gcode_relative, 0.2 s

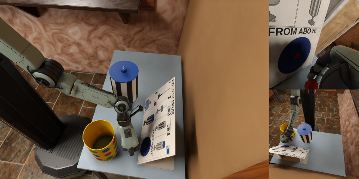R 650 -65 814, -7 -5 -100, 54 -84 0, 21, tips 20 34 148, 31 73 150, 8 75 150, -14 51 68. Camera 760 -339 1715, -17 57 -80, 96 27 -1

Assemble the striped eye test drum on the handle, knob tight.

G91 G1 X0.1 Y0.4 Z33.2 A0.0 B0.0 C0.0 S6.3
M100 (thumb) 0.1 4.6 -2.0
M100 (index) 0.1 -2.1 -1.2
M100 (middle) -0.5 -2.2 -1.9
